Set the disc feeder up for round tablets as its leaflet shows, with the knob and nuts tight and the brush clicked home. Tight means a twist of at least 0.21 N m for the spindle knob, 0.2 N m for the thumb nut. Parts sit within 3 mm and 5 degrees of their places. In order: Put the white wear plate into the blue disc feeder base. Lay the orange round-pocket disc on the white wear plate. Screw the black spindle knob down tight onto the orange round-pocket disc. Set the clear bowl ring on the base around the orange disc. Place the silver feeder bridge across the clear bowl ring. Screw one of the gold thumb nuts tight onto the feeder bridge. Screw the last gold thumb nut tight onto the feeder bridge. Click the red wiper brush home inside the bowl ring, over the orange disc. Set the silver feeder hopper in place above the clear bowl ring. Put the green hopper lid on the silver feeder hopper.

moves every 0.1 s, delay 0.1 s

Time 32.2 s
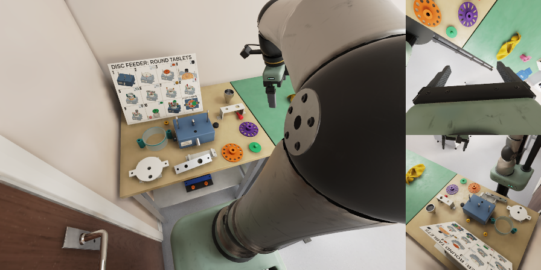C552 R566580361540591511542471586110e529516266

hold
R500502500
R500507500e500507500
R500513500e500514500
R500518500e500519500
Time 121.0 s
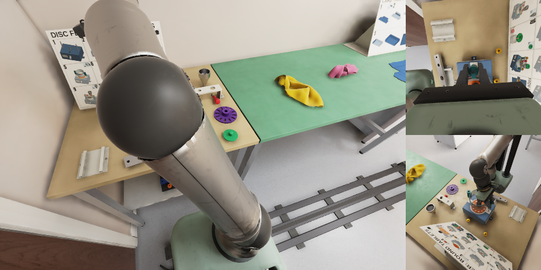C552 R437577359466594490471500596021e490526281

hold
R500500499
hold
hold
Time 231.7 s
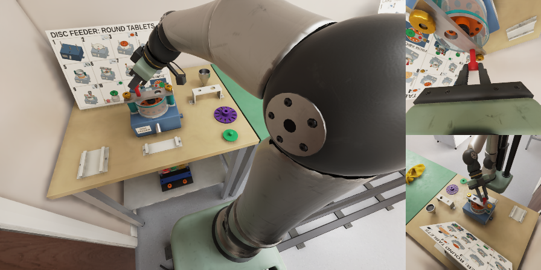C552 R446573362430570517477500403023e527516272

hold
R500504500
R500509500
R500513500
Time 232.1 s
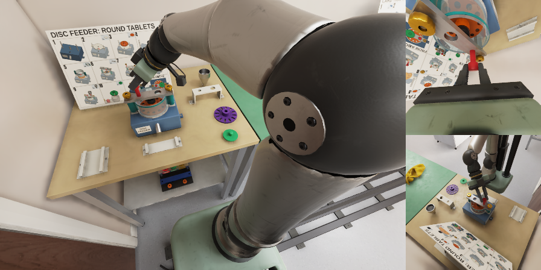C552 R446575362430570516477500403023e527516273

R500514500
R500512500
R500509500
R500506500
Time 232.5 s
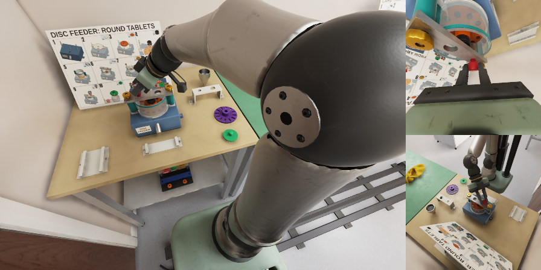C552 R446580362430570517477500403023e527516274

R500505500
R500505500
R500505500
R501507500
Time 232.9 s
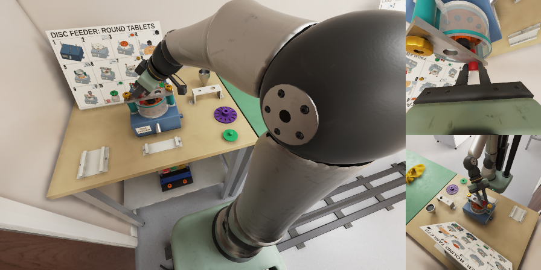C552 R446581362430569517477501403023e526516275

R501508500
hold
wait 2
R500504500
R501501500
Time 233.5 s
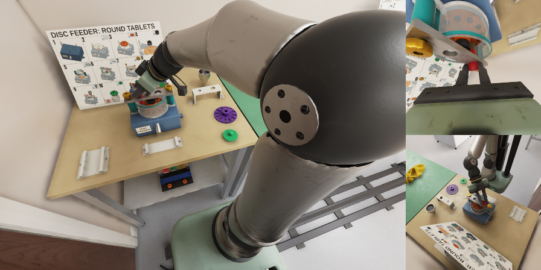C552 R446581362429569517477501403023e527516275

R501499500
R501497500
hold
hold
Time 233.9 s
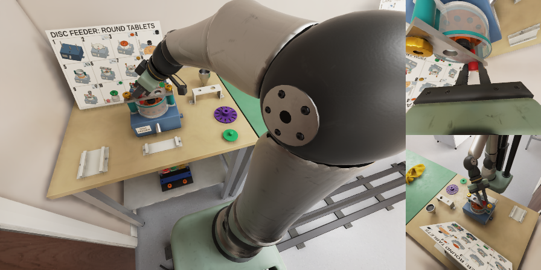C552 R446581362430570517477500403023e527516274

hold
R501498500
R501500500500500500515
hold
hold
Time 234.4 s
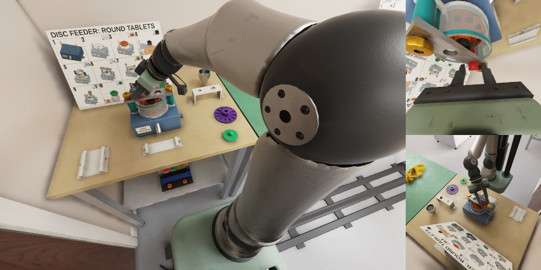C552 R446581362430570517477500403038e527516274

hold
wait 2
R505495499
R510490498
R517484497
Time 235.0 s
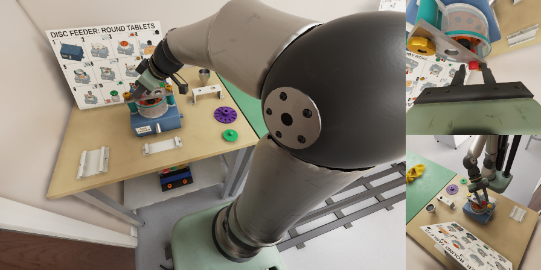C552 R448579362430570517477500403038e527516272

R522483500499501499500
R529485510498504498500
R533491522497506497539
R537497531496510496500
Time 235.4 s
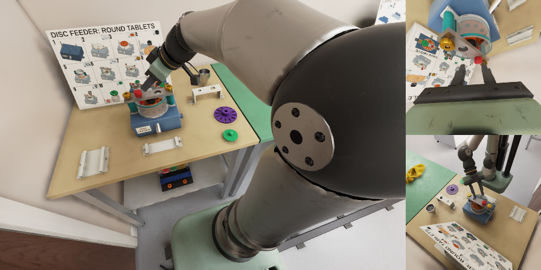C552 R463573368434573519470498405067e528516270

R538502536496514494500
R536505537496516494500
R533506536496516494500
R533507536496516494500
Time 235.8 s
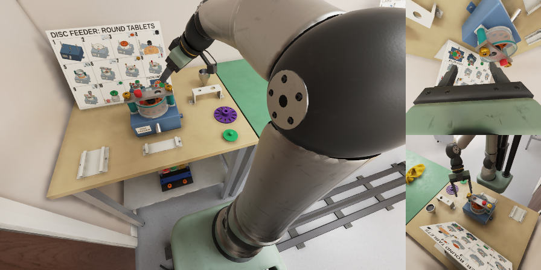C552 R478575384447580528448496415077e529516278

R532508535497517494500
R531509535497517495500
R531509536498517495500
R532511538498517495500
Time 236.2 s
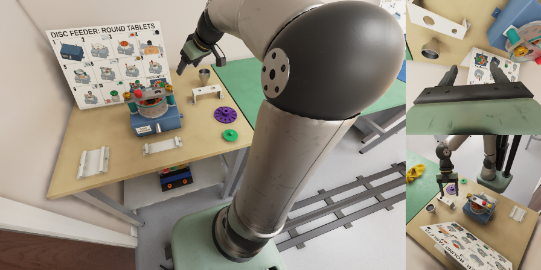C552 R491578398460584536430496429077e530518288

R532512538499516496500
R531513538500514497500e506508528
R528513535500511498500
R521512528500507498500
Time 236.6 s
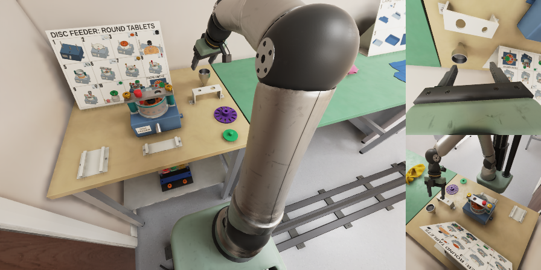C552 R504584414472586541416499445077e532521301

R513511519
R506508511
R504506507
R501504504
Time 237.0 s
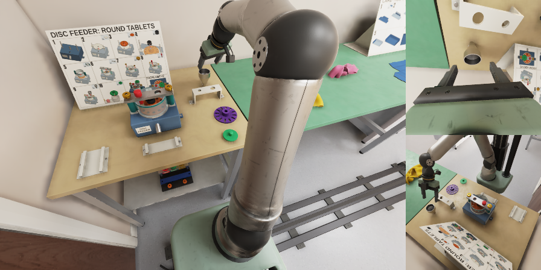C552 R508588420474587542415500447077e533523306

R500502502
hold
hold
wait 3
R498506502
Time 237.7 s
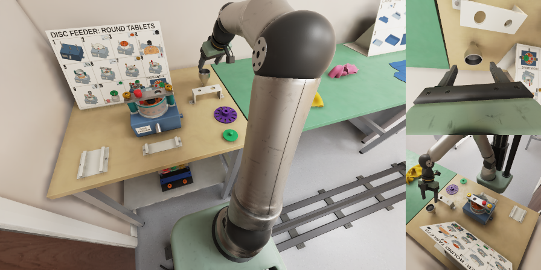C552 R508588421474587542415500447077e533524307

R497512505
R496517508
R495520508
R494521509501501500500
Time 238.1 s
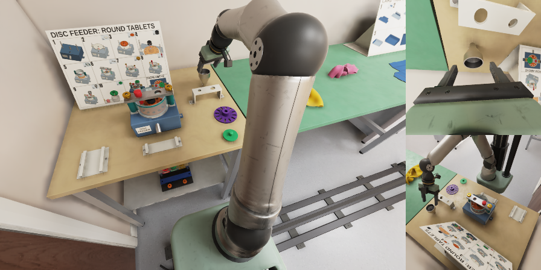C552 R506595424474587542415500447077e533526311

R494520509
R495517509
R496514507
R497510505
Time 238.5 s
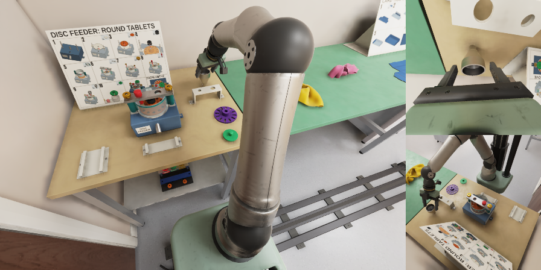C552 R504603427474587543415500448077e532528316

R498506503
R499504502
hold
hold
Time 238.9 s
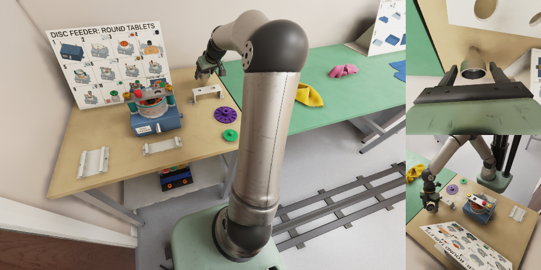C552 R504605428474586543415500448077e532529317

R500500500500500500460
R500500500500500500460
R500500500500500500460
R500500500500500500490
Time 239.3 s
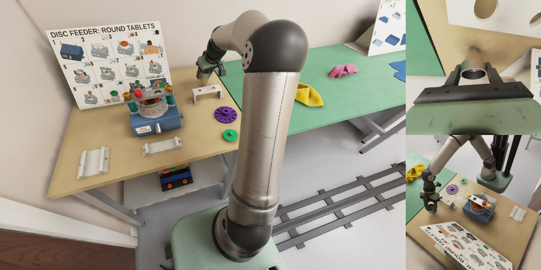C552 R504605428474586543415500448057e532529317

R500500500500500500490
R500500500500500500490
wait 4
R500493500
R499486499
R495480493500499500500
R490476486500498500500
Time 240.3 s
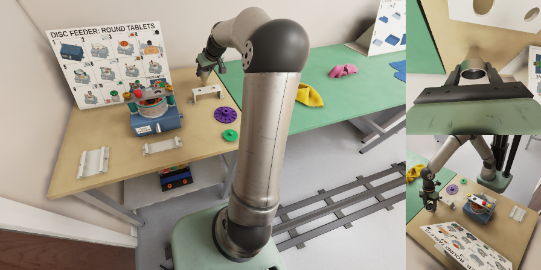C552 R503600427474586543415500447057e531528315

R484472477500495500500
R479470470500493500500
R476470466500491500500
R476471465499489500500
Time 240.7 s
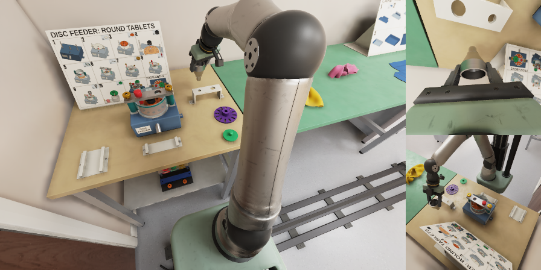C552 R494587415470586541421501439057e530522303

R475471465499488500500
R475471464500488500500
R474472463500488500500
R474474464499488500500
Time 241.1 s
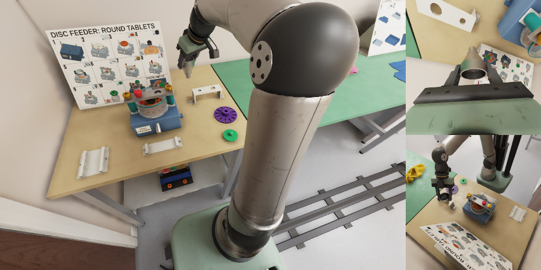C552 R483574399463586534433501426057e528518292

R474475463499488500500
R474476462500489501500
R473479461500490500500
R473484461499491500500
